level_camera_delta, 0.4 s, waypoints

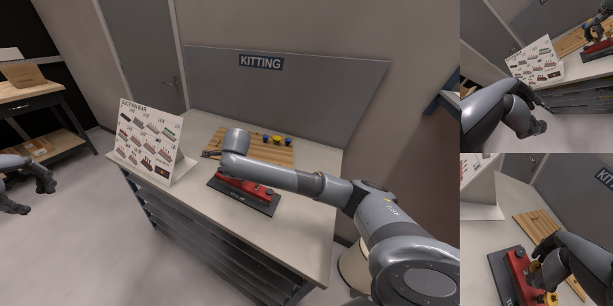R 0 457 481, 0 100 0, -2 0 100, 32, tips 17 23 123, 26 71 125, 6 71 125, -13 40 66. L -403 284 209, 0 100 0, 0 0 -100, 32, tips 17 -22 124, 26 -71 124, 6 -71 124, -13 -40 67. Base. Head -17 38. Camera 1412, 0 62 78, 100 0 0

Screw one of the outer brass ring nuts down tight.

R503501498500400501501t500500500i500500500m500500500r500500500 L501499500500500500499t500500500i500500500m500500500r500500499 B500500500
